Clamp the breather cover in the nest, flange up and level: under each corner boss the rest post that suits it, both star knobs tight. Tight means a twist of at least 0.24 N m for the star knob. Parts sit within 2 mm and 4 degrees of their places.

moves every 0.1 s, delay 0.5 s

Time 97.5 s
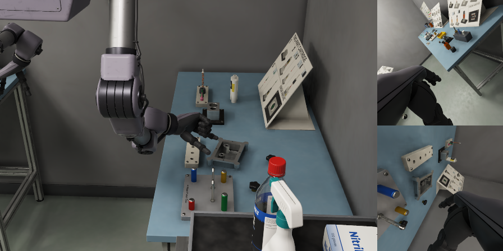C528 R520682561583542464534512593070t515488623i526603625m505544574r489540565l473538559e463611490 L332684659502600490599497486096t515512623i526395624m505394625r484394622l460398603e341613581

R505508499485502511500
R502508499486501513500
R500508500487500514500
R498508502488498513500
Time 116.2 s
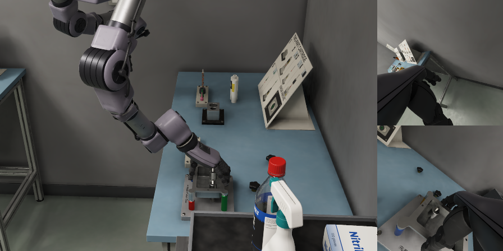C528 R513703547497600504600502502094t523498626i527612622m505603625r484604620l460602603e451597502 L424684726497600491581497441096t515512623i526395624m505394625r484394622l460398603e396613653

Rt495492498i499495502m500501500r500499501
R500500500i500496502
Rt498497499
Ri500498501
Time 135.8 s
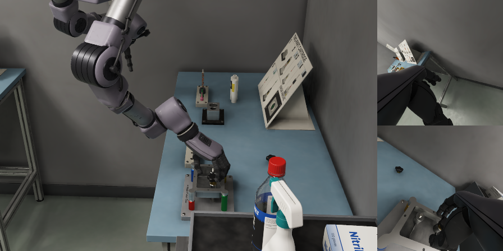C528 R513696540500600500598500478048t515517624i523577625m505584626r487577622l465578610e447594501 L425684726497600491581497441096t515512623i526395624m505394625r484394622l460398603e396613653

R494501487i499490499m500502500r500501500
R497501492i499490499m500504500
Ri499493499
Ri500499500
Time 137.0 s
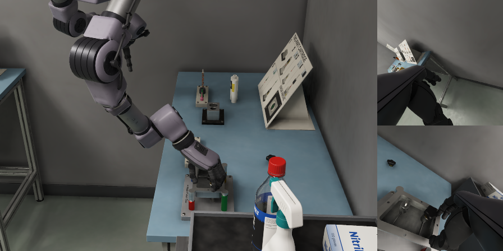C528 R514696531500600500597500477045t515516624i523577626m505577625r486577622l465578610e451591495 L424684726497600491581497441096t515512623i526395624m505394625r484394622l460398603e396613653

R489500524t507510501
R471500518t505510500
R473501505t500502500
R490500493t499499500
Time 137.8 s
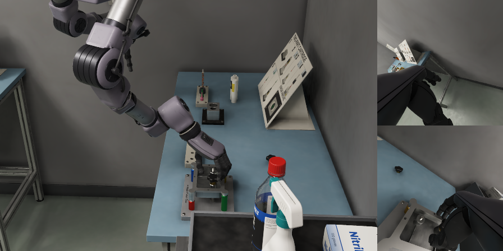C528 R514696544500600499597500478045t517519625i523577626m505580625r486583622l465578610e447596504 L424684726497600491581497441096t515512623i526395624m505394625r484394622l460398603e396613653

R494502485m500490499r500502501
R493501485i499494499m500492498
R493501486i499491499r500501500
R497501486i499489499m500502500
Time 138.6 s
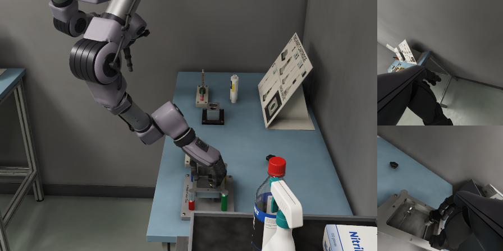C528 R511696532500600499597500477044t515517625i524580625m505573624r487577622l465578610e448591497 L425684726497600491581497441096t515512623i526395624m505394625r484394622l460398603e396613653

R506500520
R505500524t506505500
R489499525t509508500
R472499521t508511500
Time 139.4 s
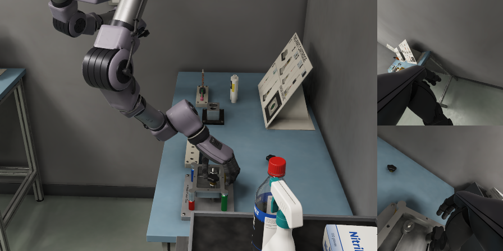C528 R520696542500600500598500478047t515515624i523577626m505577625r487577622l465578610e452597501 L425684726497600491581497441096t515512623i526395624m505394625r484394622l460398603e396613653

R493501483m500494499
R494501484m500491499r500498500
R494501484m500489498r500501500
R493501483i500495499
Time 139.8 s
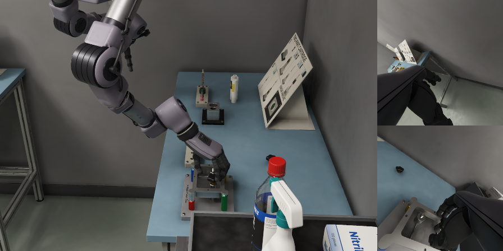C528 R514696542501600500598499478047t516517624i523577626m505582626r486580622l465578610e447595502 L425684726497600491581497441096t515512623i526395624m505394625r484394622l460398603e396613653

R493501484i499492499m500494499
R496501488i499490499m500502501r500501500
R508500503i499491499m500504501
R520500518i499494500
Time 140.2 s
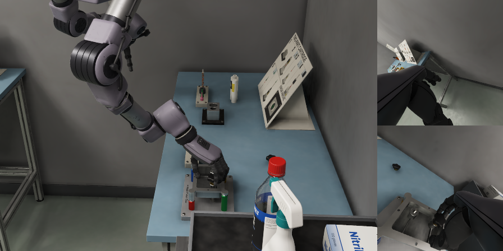C528 R513696536500600500598500478049t515517624i524583626m505578625r487576622l465578610e448592498 L425684726497600491581497441096t515512623i526395624m505394625r484394622l460398603e396613653

R518500517m500502500
Ri500499500
R500500499i500503500
R500500500i500504500
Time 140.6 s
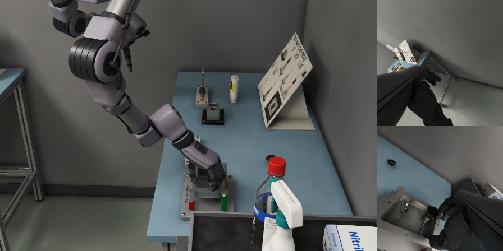C528 R513696533500600499597500477044t515517624i523576625m505576625r487577622l465578610e449591496 L425684726497599490581497441096t515512623i526395624m505394625r484394622l460398603e396613653

hold
Ri500502500
Rt500503500i500497500m500497500r500496500l500499500
Rt500507500i499493500m500493500r501493500l501496500
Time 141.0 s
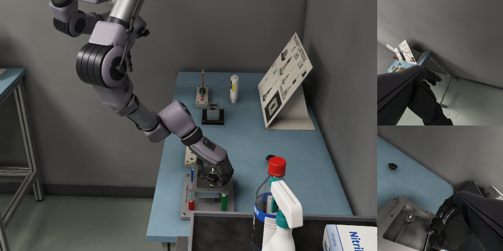C528 R517696537500600499597500477044t515517624i523574625m505577625r487577622l465578610e451594498 L425684726497600491581497441096t515512623i526395624m505394625r484394622l460398603e396613653

Rt500510500i499490500m500490500r501490500l502492499
Rt500511500i499489500m500489500r501490500l502491499
Rt500511500i499490500m500489500r501494500l502491500
Rt500505498i500498499m500500499r500497500
Rt502521492i499491496m500498497
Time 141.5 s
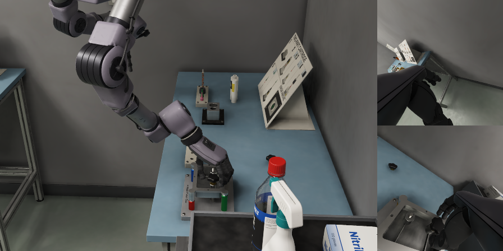C528 R517696537500600500597500477039t515519624i523573625m505574625r487574622l466576610e451594498 L425684726497600491581497441096t515512623i526395624m505394625r484394622l460398603e396613653

Rt504534486i499484494m500494496
R500499500500504500500t503525491i499486496m500494498
R501499500500511500500t503527490i499483495m500491497r500498500l500498500
R501499500500517500500t504530488i498481494m500490497
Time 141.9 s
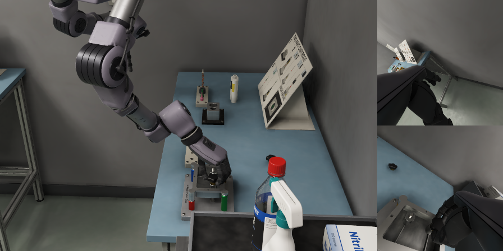C528 R517696537500600500597500477026t515525625i522567626m505565626r488564622l468565610e451594498 L425684726497600491581497441096t515512623i526395624m505394625r484394622l460398603e396613653

R501499499500518500500t506534485i498479493m500489496
R501499499500519500500t508536484i498479493m500488496
R500499499499519500500
R500499498499517500500t509536484
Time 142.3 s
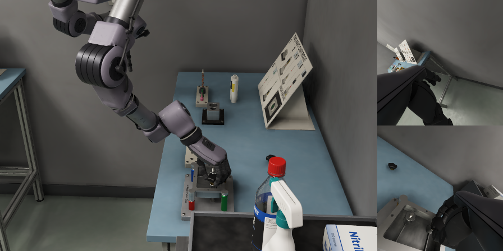C528 R516697537500600500596500473024t514528624i522568625m505567625r488564622l468564610e450595500 L425684726497600491581497441096t515512623i526395624m505394625r484394622l460398603e396613653

R501499498500513500500
R500499498500511500500
R500499498499511500500
R500499498499510500500t511536483i498479492
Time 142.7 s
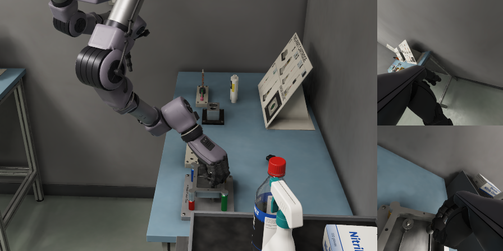C528 R517697537500600500585500447023t512528624i522567625m505567625r488562622l469563610e449599506 L425684726497600491581497441096t515512623i526395624m505394625r484394622l460398603e396613653

R500499498500506500500
R500499498500504501500
R501499498500504501500
R501499498500504500500
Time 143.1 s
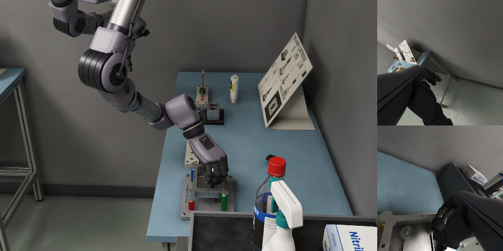C528 R517697537500600500572500430023t511528624i522567625m505567625r488562622l469563610e450602509 L425684726497600491581497441096t515512623i526395624m505394625r484394622l460398603e396613653

R500499499500504500500
R500499499500504500500t512536484i498478492
R501499498500504500500
R501499499500504500500
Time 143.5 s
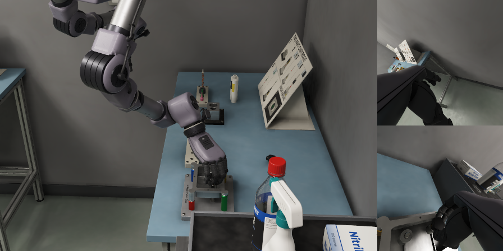C528 R517697537500600500567500425023t512528624i522567625m505566625r488562622l469563610e450603510 L425684726497600491581497441096t515512623i526395624m505394625r484394622l460398603e396613653

R501499499499504500500
R501499499500505500500
R501499499500505500500
R501499499500504500500
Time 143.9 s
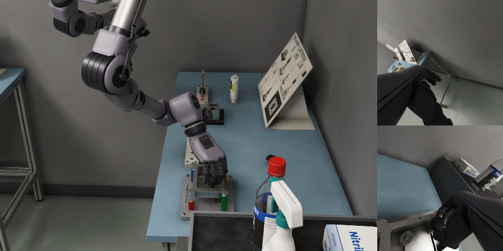C528 R516697537500600500563500423023t513528624i522567625m505566625r488562622l469563610e451603510 L425684726497600491581497441096t515512623i526395624m505394625r484394622l460398603e396613653

R501499499500504500500
R501499499500504500500t512537483
R501499499500505500500
R501499499500505500500
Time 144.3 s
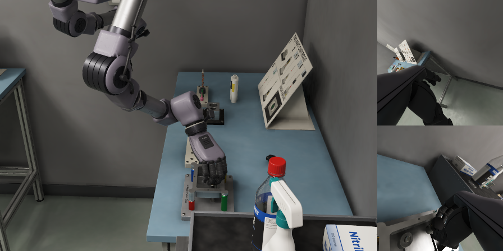C528 R517697537500600500559500419023t513528624i522567625m505566625r488562622l469563610e451604511 L425684726497600491581497441096t515512623i526395624m505394625r484394622l460398603e396613653

R501499499500504500500
R501499499500504500500
R501499499500505500500t513537483
R501499499500505500500
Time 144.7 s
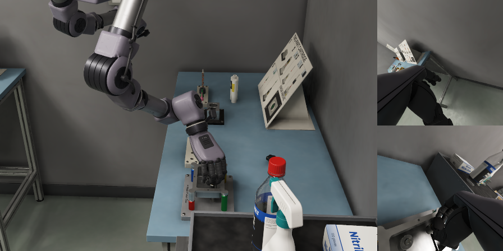C528 R517697537500600500554500416023t513528624i522567625m505566625r488562622l469563610e452605512 L425684726497600491581497441096t515512623i526395624m505394625r484394622l460398603e396613653

R501499499500504500500
R501499499500504500500
R501499499500505500500
R501499499500505500500
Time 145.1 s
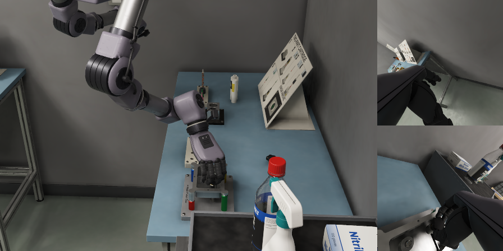C528 R516697537500600500550500413023t513528624i522567625m505566625r488562622l469563610e453605513 L425684726497600491581497441096t515512623i526395624m505394625r484394622l460398603e396613653

R501499499500505500500
R501499499499505500500t514537483
R500500499500500500500
hold
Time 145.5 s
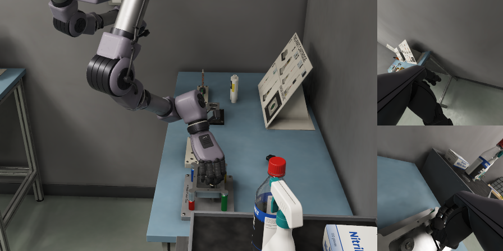C528 R516697537500600500546500411023t513528624i522567625m505566625r488562622l469563610e453606513 L425684726497600491581497441096t515512623i526395624m505394625r484394622l460398603e396613653

hold
R501500500
hold
Rt513536484i498478492m500490496
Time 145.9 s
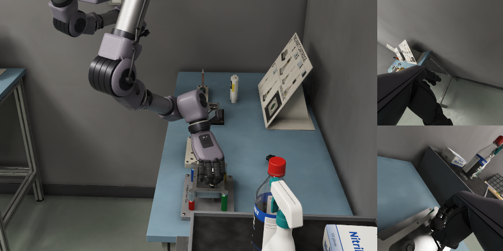C528 R516697537500600500541500409023t514528624i522567625m505566625r488562622l469563610e454606514 L425684726497600491581497441096t515512623i526395624m505394625r484394622l460398603e396613653

Rt507518495i499489497m500495498
Rt500499500i500500501m500499500
Ri500501500m500501500r500501500l500501500
hold
Rt501501500i500501500m500501500r500502500l500502500
Rt501500500i500501500m500502500r500502500l500502500
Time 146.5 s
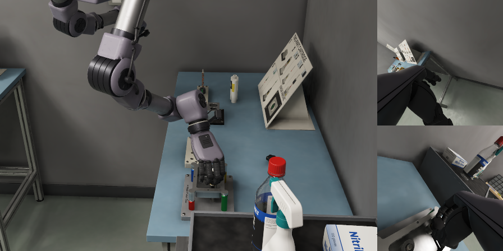C528 R516697537500600500543500410024t514528624i522567625m505566625r488562622l469563610e453606513 L425684726497600491581497441096t515512623i526395624m505394625r484394622l460398603e396613653

Rt501495500i501505500m500506500r499506500l499506500
Rt502491500i501508500m500509500r499510500l498509500
Rt501489500i501510500m500510500r499511500l498511500
Rt500490500i501510500m500510500r499512500l498512500
Rt500492500i501509500m500509500r499511500l498511500
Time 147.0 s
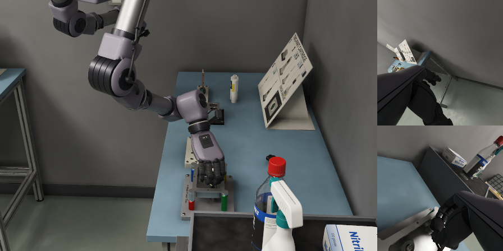C528 R517697537500600500543500410028t514525624i522569626m505567625r488564622l468564610e454606514 L425684726497600491581497441096t515512623i526395624m505394625r484394622l460398603e396613653

Rm500505500
Ri500501500
Rl500501500
R500494500500498500500
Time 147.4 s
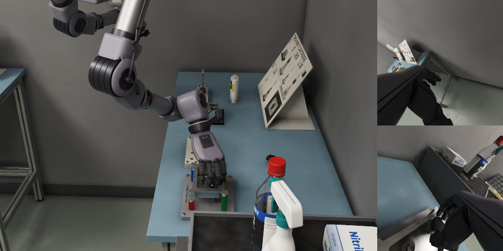C528 R517697537500600500542500409048t515515624i523579626m505578625r487575622l466575610e454606514 L425684726497600491581497441096t515512623i526395624m505394625r484394622l460398603e396613653

R501486501500496500500
R504486505500492500500
R509493510500487500500
R512499512500483500500
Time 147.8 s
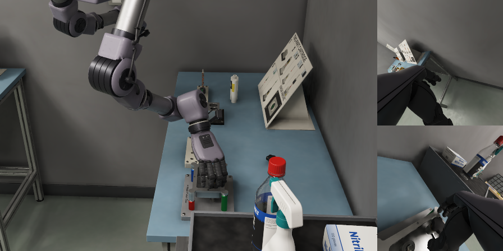C528 R517697537500600500542500409060t515509624i524585626m505584625r486584622l464584610e454606514 L425684726497600491581497441096t515512623i526395624m505394625r484394622l460398603e396613653

R513502513500482500500
R513502514500482500500
R513501514500482500500
R513501514500481499500
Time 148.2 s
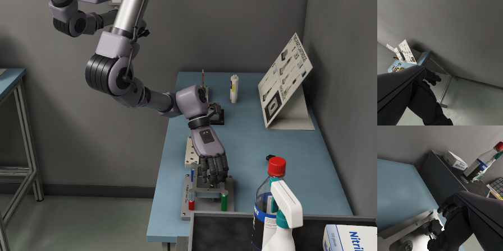C528 R518692539500600500551500414060t515509624i524585626m505584625r486584622l464585610e452605512 L425684726497600491581497441096t515512623i526395624m505394625r484394622l460398603e396613653

R513502513501481500500
R513502513501482500500
R514502513500482500500
R513502514500482500500
